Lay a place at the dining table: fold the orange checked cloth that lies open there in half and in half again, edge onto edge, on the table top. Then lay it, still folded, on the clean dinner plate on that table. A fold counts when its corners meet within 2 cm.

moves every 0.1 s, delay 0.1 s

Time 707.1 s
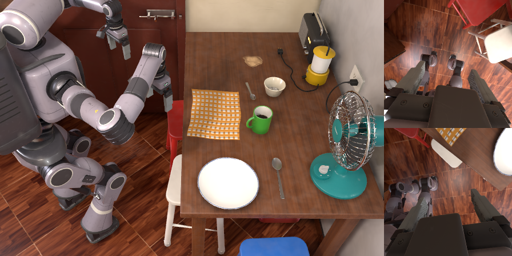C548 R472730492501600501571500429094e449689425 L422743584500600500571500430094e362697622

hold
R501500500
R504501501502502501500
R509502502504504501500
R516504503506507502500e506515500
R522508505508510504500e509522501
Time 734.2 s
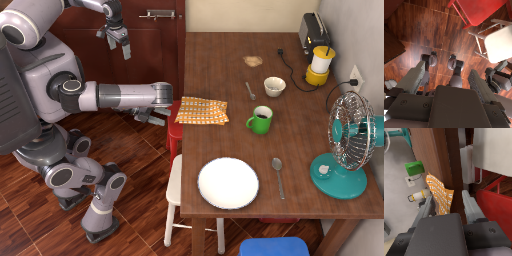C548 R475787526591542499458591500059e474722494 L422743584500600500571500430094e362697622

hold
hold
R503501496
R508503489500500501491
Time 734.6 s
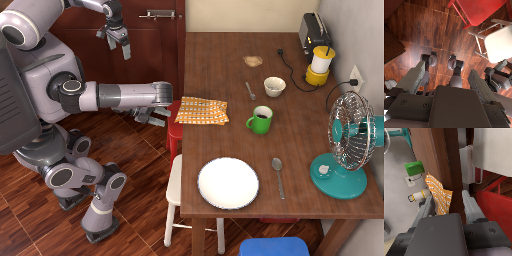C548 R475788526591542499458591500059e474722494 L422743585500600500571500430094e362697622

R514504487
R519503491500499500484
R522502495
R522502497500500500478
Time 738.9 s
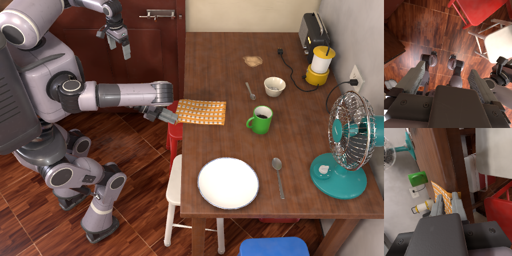C548 R485788525589542485458591507019e474720493 L422743585500600500571500430094e362697622

R475494509500499500513e495498524
R475497516500498500500e491493537
R481501524500497500535e488495538
R490505530500497500500e488501530
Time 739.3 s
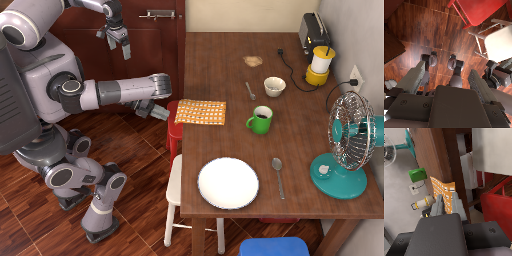C548 R475786530590543487458591506030e472719502 L422743585500600500571500430094e362697622

R498508531500497500524
R503508527500497500500
R503506520500497500500
hold
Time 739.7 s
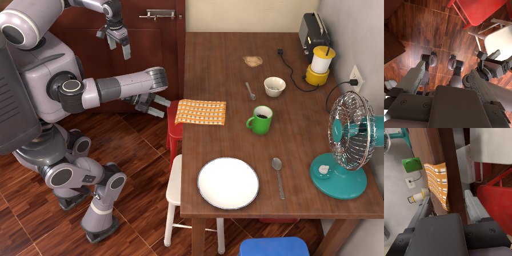C548 R474789542590542491458591504069e468720512 L422743585500600500571500430094e362697622

hold
R500500500
hold
R507500500500501500500
R517500499
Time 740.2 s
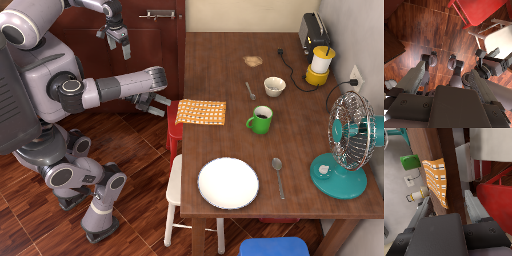C548 R474790544590542492458591504069e467720513 L422743585500600500571500430094e362697622

R526500498500501500500
R530501497500501500500
R529501497500501500500
R526501497
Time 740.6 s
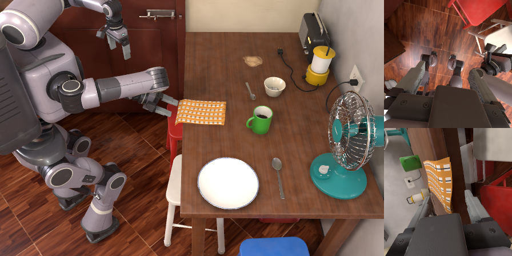C548 R484790543590542490458591504069e470718509 L422743585500600500571500430094e362697622

R518500498500500500468
R508497499
R500496500500500500460
R497496500500500500460
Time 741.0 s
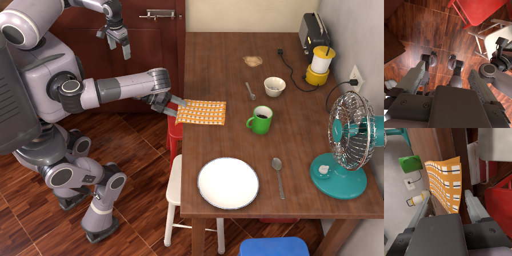C548 R492790542590542490458591505069e471716506 L422743585500600500571500430094e362697622

R498498500500500500460
R499499500500500500480
R500499500500500500485
hold
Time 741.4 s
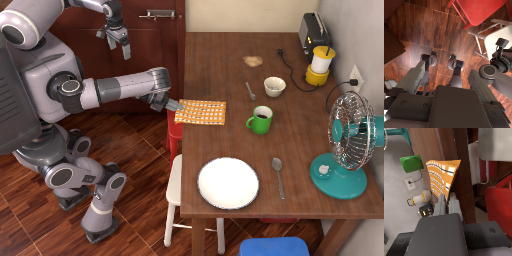C548 R491789542590542490458591504009e471715506 L422743585500600500571500430094e362697622

hold
hold
hold
hold
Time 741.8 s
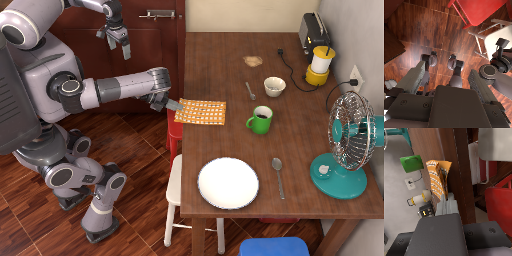C548 R491788542590542490458591504003e471715505 L422743585500600500571500430094e362697622

hold
hold
hold
hold
R500492499501499506500
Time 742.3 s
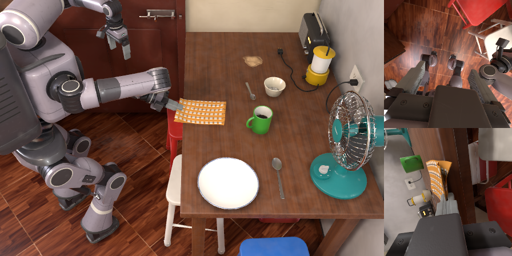C548 R491788542590542490458591504003e471715505 L422743585500600500571500430094e362697622

R499482498502498512500
R498473498502498517500
R497468497501497520500
R497465497501496523500
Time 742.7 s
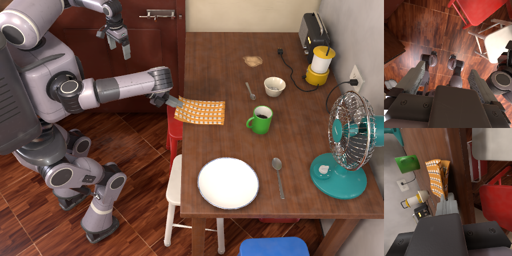C548 R490782542583556493445583505003e474707497 L422743585500600500571500430094e362697622

R496464497501496523500e502481450
R495462498501497523500
R493460498501498523500
R490457500501498523500
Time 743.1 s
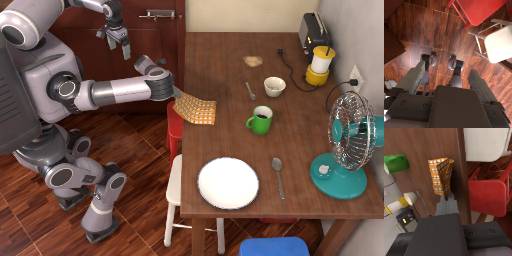C548 R489766540560580498420560502003e475697477 L422743584500600500571500430094e362697622

R488456500500499523500
R487457500500500522500
R487459500500500520500
R489466500500500516500e495484499
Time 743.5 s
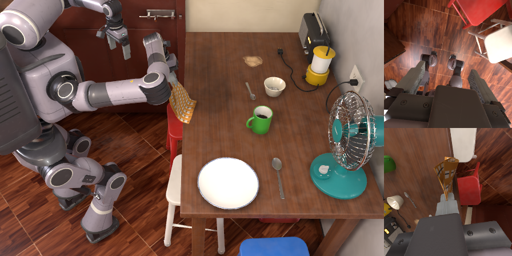C548 R483745540527596500404527501003e473690468 L422743585500600500571500430094e362697622

R491476500500500511500
R495487500500500506500
hold
hold
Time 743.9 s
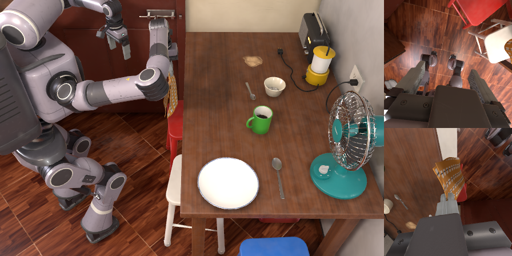C548 R480736540514599501401514501003e472687468 L422743585500600500571500430094e362697622

hold
hold
hold
R501501500
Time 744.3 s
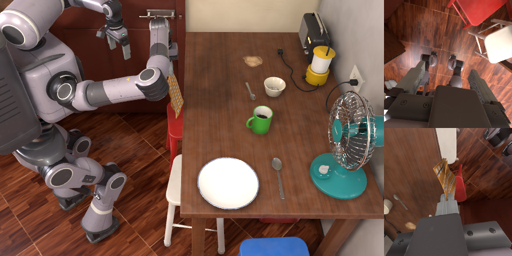C548 R480736540514599501401514501003e472687468 L422743585500600500571500430094e362697622

hold
hold
hold
hold
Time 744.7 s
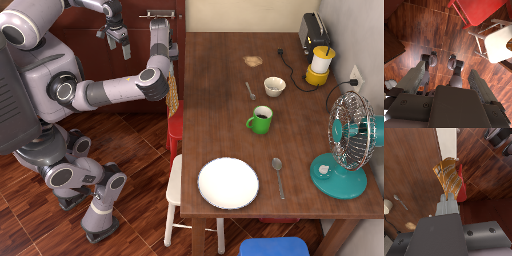C548 R480736540514599500401514501003e472687468 L422743585500600500571500430094e362697622

hold
hold
hold
R500513500499500500500
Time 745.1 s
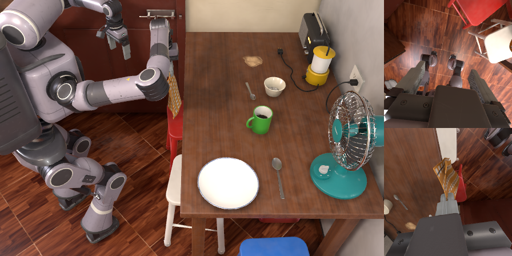C548 R480736540514599500401514501003e472687468 L422743585500600500571500430094e362697622

R502525500
R505533500
R509534500500500501500
R515532499
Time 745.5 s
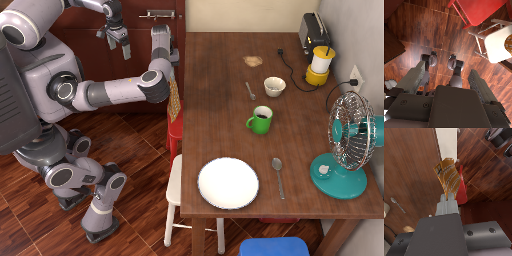C548 R482745540514599499401514501003e473690469 L422743585500600500571500430094e362697622

R522529499501500502500
R527524500501500503500
R530520500
R532518500500500502500
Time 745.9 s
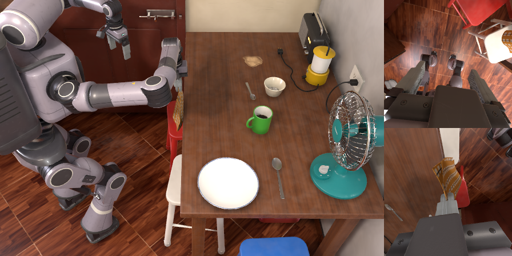C548 R490758540511599500401511501003e474696469 L422743584500600500571500430094e362697622

R533516500500499503500
R533515500500500503500e502506513
R534514500500500502500e501504514
R534513499501500502500
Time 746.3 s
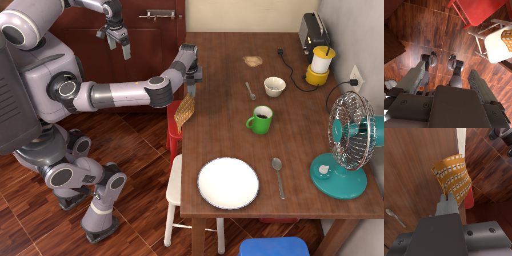C548 R504765540506600499400506501003e475700474 L422743585500600500571500430094e362697622

R534513499501500503500
R534514500500500503500
R534513501500500502500
R530511500500500501500
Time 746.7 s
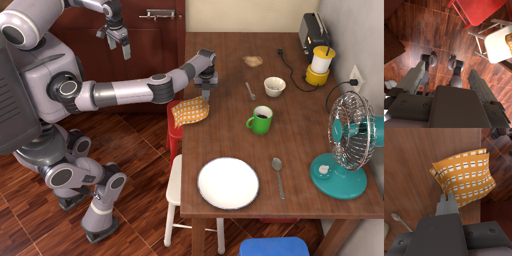C548 R519771540502600500400502501003e476704483 L422743584500600500571500430094e362697622

R523509500500500501500
R513505500
hold
hold
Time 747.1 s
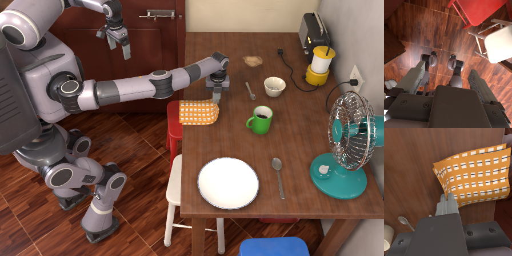C548 R529775540500600500400500501003e475709493 L422743585500600500571500430094e362697622

hold
hold
hold
R500499500
R499499500
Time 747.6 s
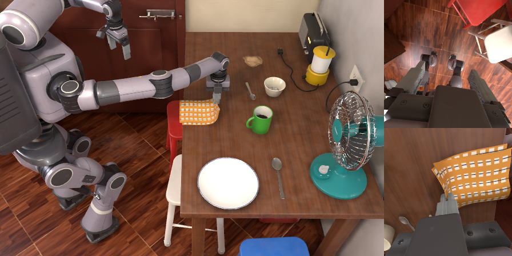C548 R529775540500600500400500501003e475709493 L422743585500600500571500430094e362697622

hold
hold
hold
R492493501500500497500
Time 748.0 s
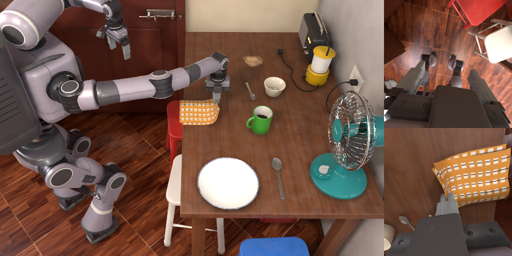C548 R529775540500600500400500501003e475709493 L422743585500600500571500430094e362697622

R483487501500500494500
R477486500501500493500
R474489499500500492500
R473494499500500490500
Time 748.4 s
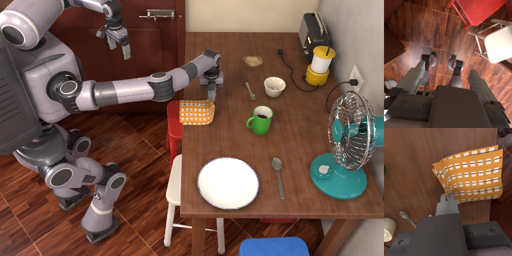C548 R523770540508600500400508501003e476704483 L422743584500600500571500430094e362697622

R473497499500499487500
R475501499499499485500
R478504500499499483500
R481506500500499483500
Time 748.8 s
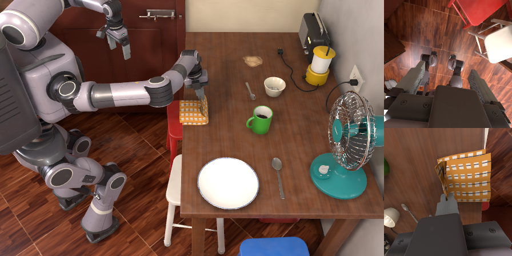C548 R512769539527596500404527500003e475700473 L422743584500600500571500430094e362697622

R482507499500498483500
R484509499500499482500
R486510500500499482500
R487511500500499482500
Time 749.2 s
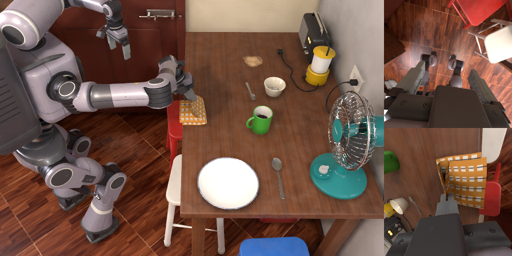C548 R504772539551586501414551498003e475699471 L422743584500600500571500430094e362697622

R487512500501499482500e503515511
R487514500501499481500
R488514500501499481500
R489515500500498482500
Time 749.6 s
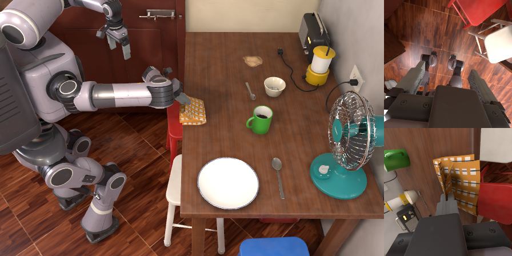C548 R498777539572570502430572498003e476705477 L422743584500600500571500430094e362697622

R490515500500498482500
R490514500501499484500
R492511500501499486500e497514525
R495506499e497507517
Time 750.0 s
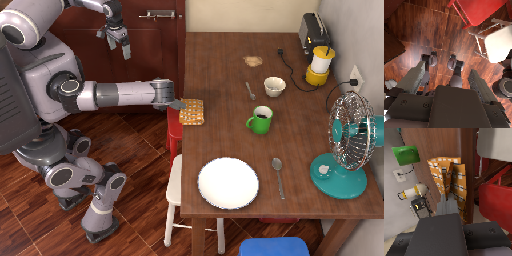C548 R494783539587549504451587497003e476713487 L422743585500600500571500430094e362697622

R498502500500500497500e499500508
Re500499502
hold
hold
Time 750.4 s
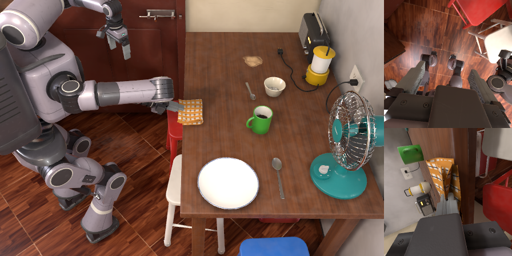C548 R492785539590542505458591498003e475715492 L422743585500600500571500430094e362697622

hold
R501500500
R504500501
R506500502
R505500501
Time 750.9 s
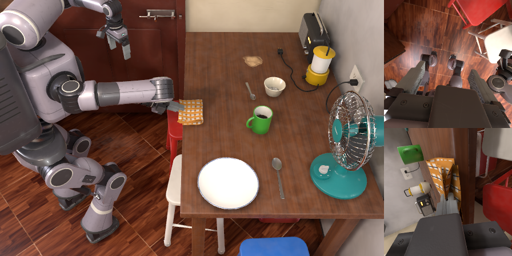C548 R493785539590543505457590498003e475715492 L422743585500600500571500430094e362697622

R502499500500500500512
R500498500
R498497500
R489496500
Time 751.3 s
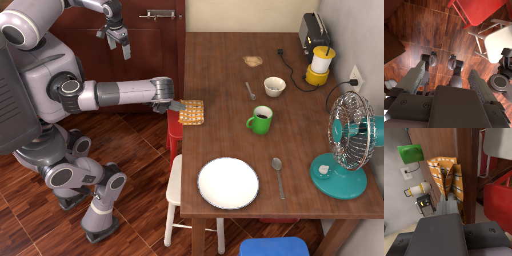C548 R494785539590543505457590498003e475714492 L422743585500600500571500430094e362697622

R479496499500501500515
R472499499500502500500
R472503499500502499530
R477509499500503499500
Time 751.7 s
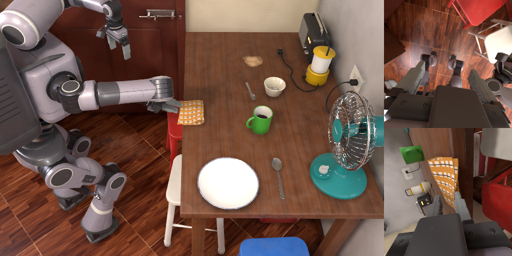C548 R487783539590543504457590498028e475716494 L422743585500600500571500430094e362697622

R484513499500504500500
R492510499500503500500
hold
hold
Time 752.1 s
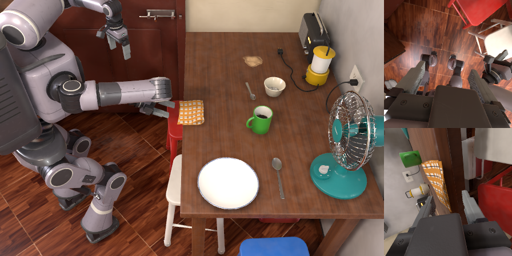C548 R479787539591542500458591500058e472722500 L422743585500600500571500430094e362697622

hold
R510501502
R519502503
R525502503500501500500
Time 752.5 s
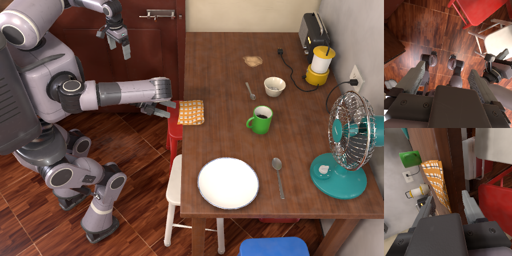C548 R482788539591542500458591500058e473721500 L422743585500600500571500430094e362697622

R526502502
R523501501
R518501500500500501479
R510499500
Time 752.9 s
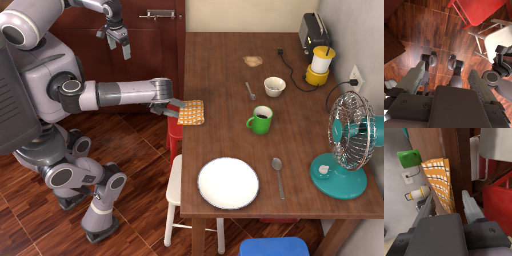C548 R492789540591542499458591500058e474719496 L422743585500600500571500430094e362697622

R503497500500499500460
R499496500500499500460
R498496500500500500460
R498497500500501500487
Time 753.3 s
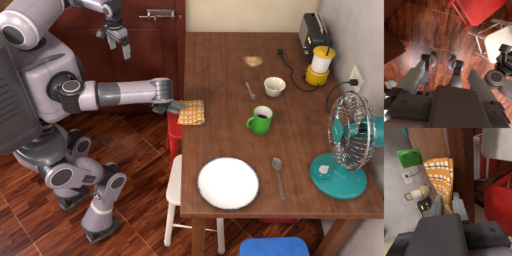C548 R493787540590543500457590500013e474718494 L422743585500600500571500430094e362697622

R499499500
hold
R500501500500500500495
hold
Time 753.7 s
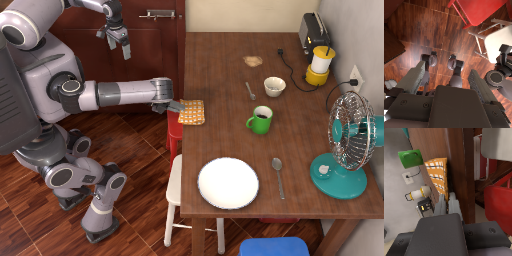C548 R493787540590543499457590501005e474717495 L422743585500600500571500430094e362697622

R500500500
hold
hold
R500492499500499502500
R500482499500499504500
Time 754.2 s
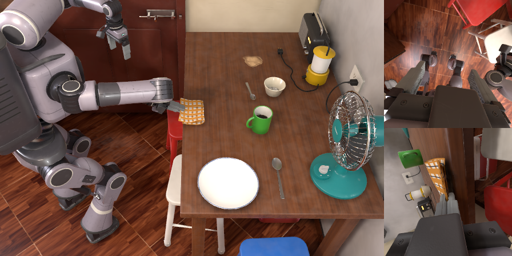C548 R493787540591543499457591500005e474718495 L422743585500600500571500430094e362697622

R503474497500500507500
R507472494500500508500e503473476
R512472491500500508500
R514474489500500508500
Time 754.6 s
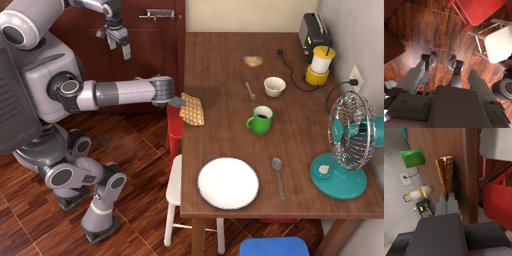C548 R494777539586550500450586500005e476709487 L422743585500600500571500430094e362697622

R515478489500500507500
R514482491500500506500
R508490495
R503497498
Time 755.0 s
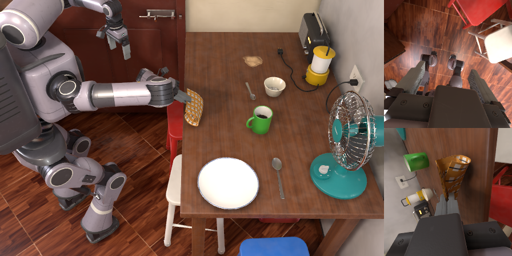C548 R501767534581559500441581500005e476701474 L422743585500600500571500430094e362697622

hold
hold
hold
hold
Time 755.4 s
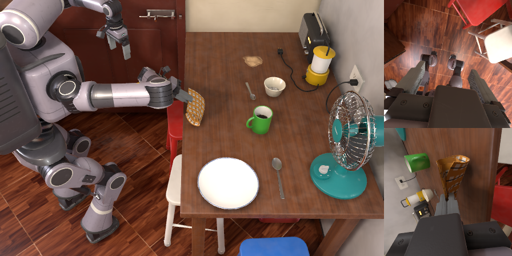C548 R501767534580560500440580500005e476701472 L422743585500600500571500430094e362697622

hold
hold
hold
hold
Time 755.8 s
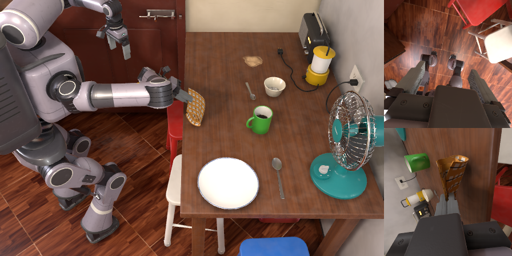C548 R501767534580560500440580500005e476701472 L422743585500600500571500430094e362697622

hold
R504499489500501501500
R509499477e496508471
R514499465501502500500e493511456
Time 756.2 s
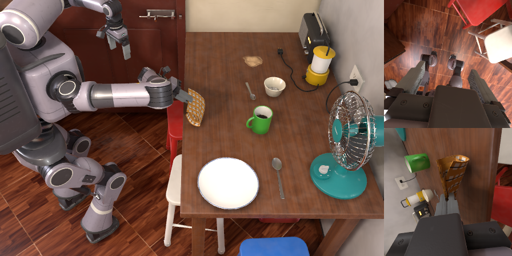C548 R502767532580560499440580500005e475701471 L422743585500600500571500430094e362697622

R517499458e487516449
R518498455500502499500e483515447
R518498453500502499500
R519497453500503499500
